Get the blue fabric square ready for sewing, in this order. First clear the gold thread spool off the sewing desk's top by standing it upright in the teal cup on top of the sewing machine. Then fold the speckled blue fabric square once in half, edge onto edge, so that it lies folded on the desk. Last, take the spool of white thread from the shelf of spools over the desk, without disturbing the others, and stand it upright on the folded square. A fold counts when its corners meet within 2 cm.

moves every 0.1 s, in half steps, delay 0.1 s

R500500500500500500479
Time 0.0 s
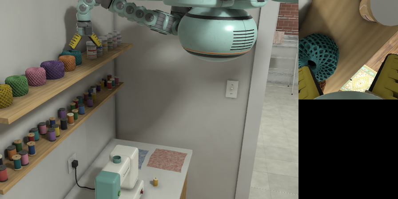C521 R427582625500600500586500551087e467533630

R497492491493498502500e499500504
R494484479480498502500e500490515
R490474465469496505500e499480523
R487466456460494506500e497482530
R483458448453492508500e493490536
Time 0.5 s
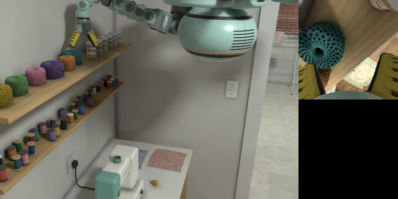C521 R426578620498599484584510553076e467532632

R483456446451492508500e493496536
R485458447450492507500e491502535
R485458447450492507500e492506533
R485460449450492507500e490518531
R488462450451492510500e491534522
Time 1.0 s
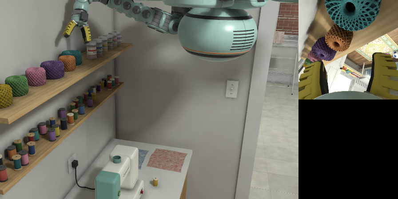C521 R421566605494582443579539547067e464530641

R496468465455492511500e497548516
R509476478462492513500e511558506
R518486495472494516500
R530500512483496520500
R536506524493498523500e535570524
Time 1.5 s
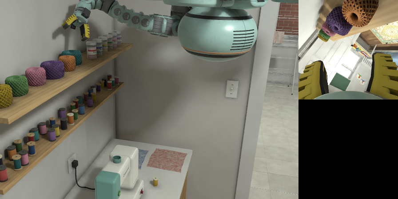C521 R423559600490557418571562534067e465542645

R542510526497496522500e535570542
R543510528499496523500e533560555
R541510530499496523500e530554570
R543514530498496520500e525550581
R545514531496496518500e527542582
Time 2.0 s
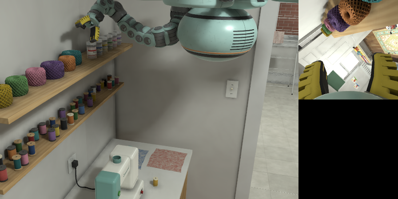C521 R433561608479551417554577533067e475558657

R544514533496496518500e529534581
R547512538495496522500e534528584
R554514542494496525500e547528590
R557516545496496526500e550530587
R558516548495494528500
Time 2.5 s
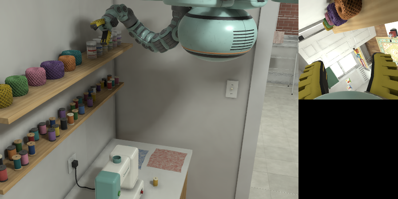C521 R446564617471543415536588532067e484567679

R561518553494494532500
R563522553494494534500
R564534556495490536500
R564548556500484540500
R553562550510476535500
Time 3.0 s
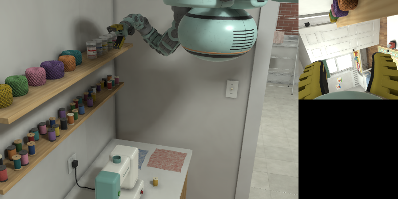C521 R463571631464530412506595530067e503578698

R539572542521468528500
R527584534526464525500e512550495
R523596528526464523500e511544493
R523600526528464524500e512532495
R523598528528464524500e518514504
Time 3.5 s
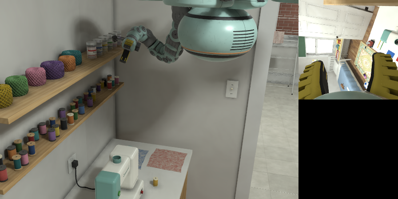C521 R472593640481539410471585544067e513595699

R523598528528464524500e520498509
R523598526529464522500e517498505
R523596526528464524500e512498502
R521596526526466523500e512506495
R521596526528466526500e511514491
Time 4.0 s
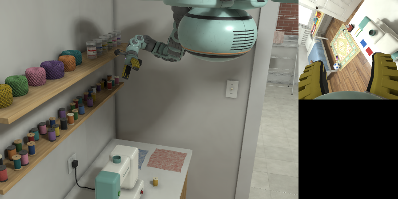C521 R478619648498559419439564548067e517598700

R522594524528466526500e512518487
R526594519528466524500
R527594515528466524500
R528592511526466525500
R532592506524466524520
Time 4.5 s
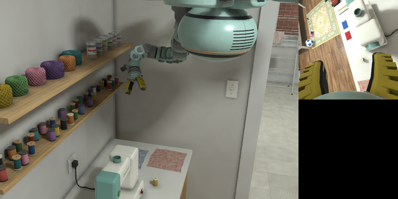C521 R485645653506578437414536537067e521603696

R532592498516468524500
R536594493505470525500
R539596489493472523500
R543596482487472521500
R543594476487472521500
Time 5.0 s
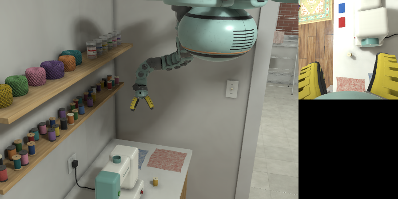C521 R495671651506582443402515511077e529613690

R546588475487474521500
R539570475488478517500
R528550479492484512500
R512526489498492508500
hold
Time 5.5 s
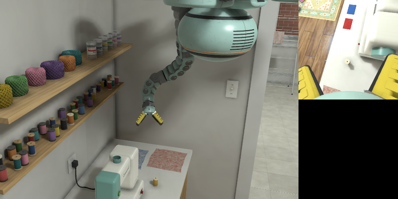C521 R505691645507577436401500490087e534626683

hold
hold
hold
R501506498e499504504
R501514498e499514504
R500522500e499524502
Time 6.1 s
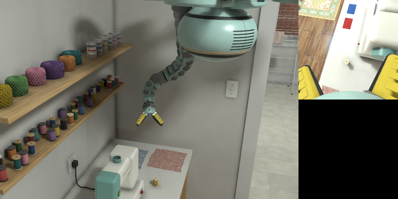C521 R505691645507577437401500490087e534626683

R499530502e500532500
R500540500e500538500
R500548500e499544497
R500554500e495548494
R500548500e499544497
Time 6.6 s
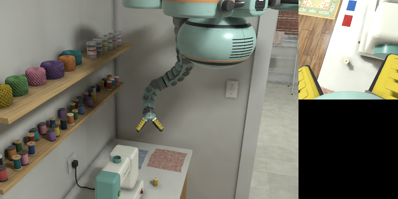C521 R505701645507577437401500490087e534635683

R500540500e502542501
R500542500e502542501
R500544500e500544500
R500544500e500544500
R500544500e500544500
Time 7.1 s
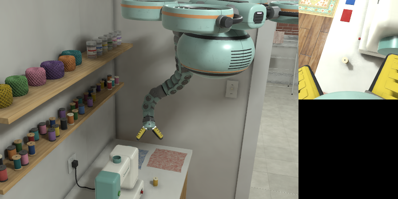C521 R505713645507577437401500490087e534647682

R500542500e500542500
R500542500e500542500
R500540500e502542501
R500542500e500542500
R500540500e500542500
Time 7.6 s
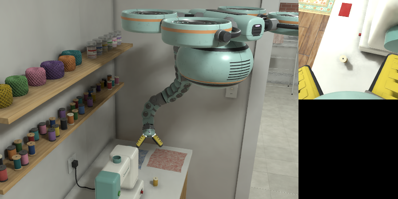C521 R505725645507577437401500490087e534659682

R500542500e500542500
R500544500e500544500
R500544500e500544500
R500542500e500542500
R500542500e500540500
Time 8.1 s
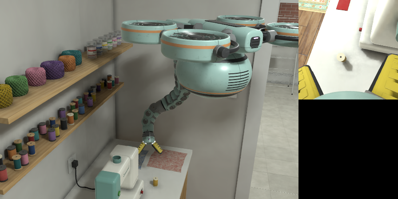C521 R505736645507577437401500490087e534670682

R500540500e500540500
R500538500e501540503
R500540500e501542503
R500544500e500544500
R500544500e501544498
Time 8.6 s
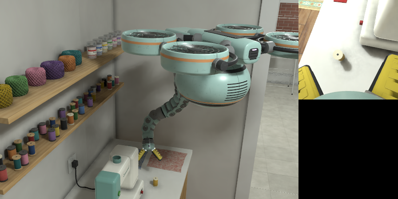C521 R505747645507577437401500490087e534681682

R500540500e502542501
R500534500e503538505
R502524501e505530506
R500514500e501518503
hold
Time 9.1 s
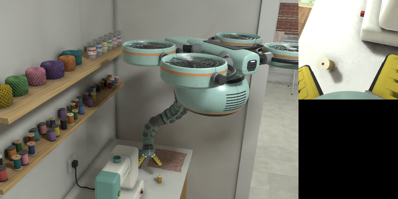C521 R505757645507577437401500490087e535692683

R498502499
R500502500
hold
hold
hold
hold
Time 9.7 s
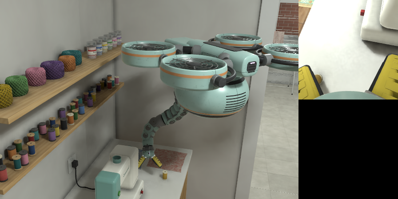C521 R505758645507577437401500490087e534693683

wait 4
R516498516498496499500
R533498534498490499500
R549496551496486499500
R555496557496484499500
R559496559496484499500
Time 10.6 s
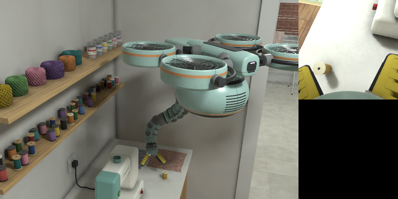C521 R513757653512576436402500482087e538691686

R556496555496484499500
R544496546496486499500
R533496534498490499500
R519498519498494499500
hold
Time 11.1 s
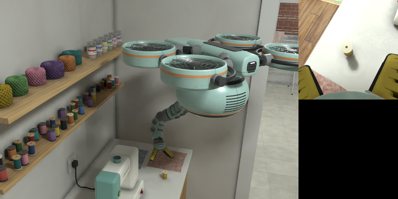C521 R525756665519574436404500471087e543688692

hold
hold
R506512481502500501463
R510524461
R511538453
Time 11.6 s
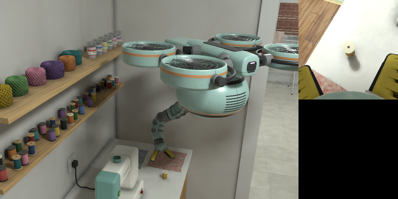C521 R526757663520575436405500470087e543688692

R508546461
R507544471500502500500
R506534481
R502518492
hold
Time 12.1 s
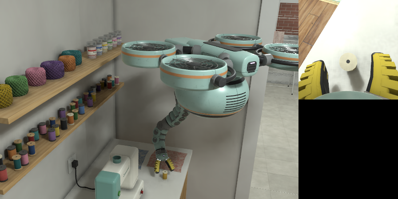C521 R529768655520574435404500471061e542695685

hold
R500500500500500500460
R498500499500500500460
R498500499500500500460
hold
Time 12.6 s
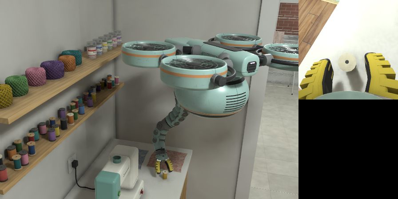C521 R528768655520574436404500471051e542696684

R500500500500500500460
R500500500500500500460
hold
hold
hold
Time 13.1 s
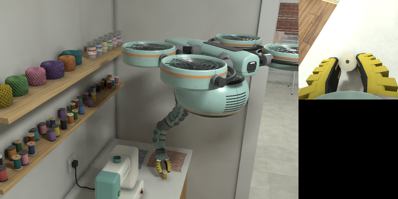C521 R528768655520574436404500471027e542696684

hold
hold
hold
R496474505e513482519
R489444509e519466531
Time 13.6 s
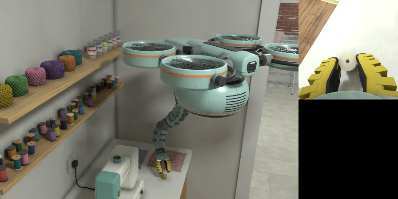C521 R528767655520574436404500471026e542696684

R464426507500498500500e499462529
R437424501e471466520
R418426499
R416426501
R416426501
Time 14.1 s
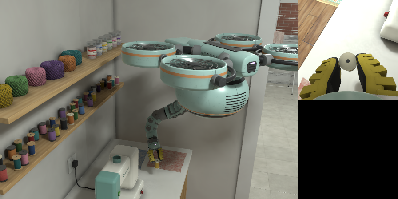C521 R514748656519575436405499470025e539686691

R418424499
R422420501501500498500
R428414502e439460512
R439408502e446456517
R448402500
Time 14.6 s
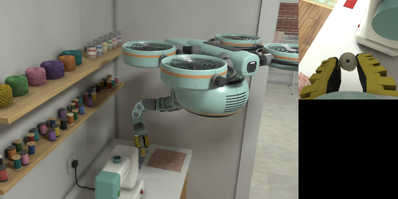C521 R493726656520575436404500471025e523678693

R462398501
R470392501
R478392495e467448517
R478398483501500498500e463446511
R473416454e449460490
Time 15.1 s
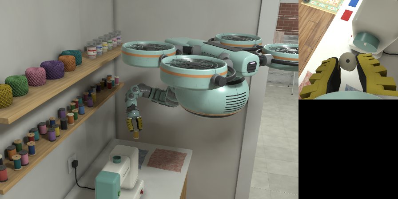C521 R484698655519575436404500471025e514665698

R467438425e442476471
R463464406e438490451
R465488399e444500438
R464500394e447504429
R462502394e449502423
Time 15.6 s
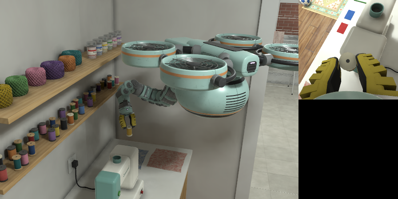C521 R475687633521574436405501470025e499659689

R462502394e453494422
R462502394499502504500e459492418
R462502396
R464502401
R470502415
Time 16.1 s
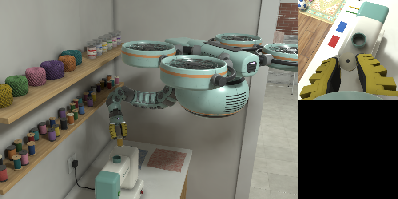C521 R466688605521574436405501470025e486659666

R478502436
R487502467
hold
hold
hold
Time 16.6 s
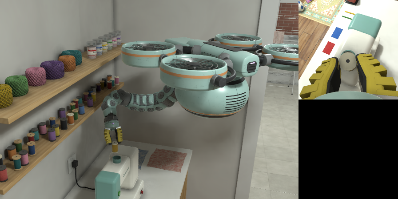C521 R462688593520574436404500470025e482658652

hold
hold
hold
R497498501
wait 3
R510510482
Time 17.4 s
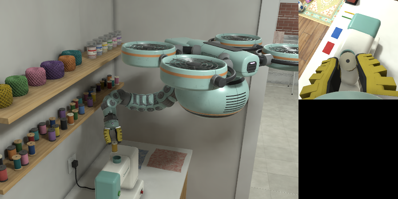C521 R461688594520574436404500471025e482658652

R517520467
R515524471
R509524486
R503526497
R503526499
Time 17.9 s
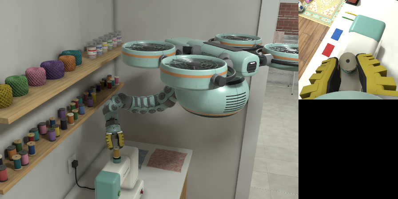C521 R464692589520574436404500471025e484662648

R500526500
R500524500500500500529
R500514500
hold
hold
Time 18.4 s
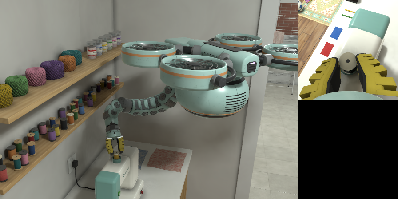C521 R464698588520574436404500470026e485665648

hold
hold
hold
hold
hold
hold
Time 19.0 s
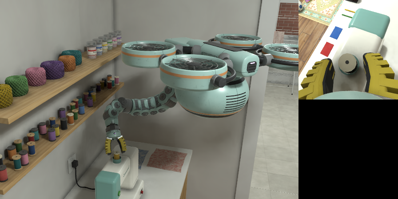C521 R464698588520574436404500470048e485665648

R501500498
hold
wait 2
R496476511
R494452525500502500500e492468525
R498446547504508499500
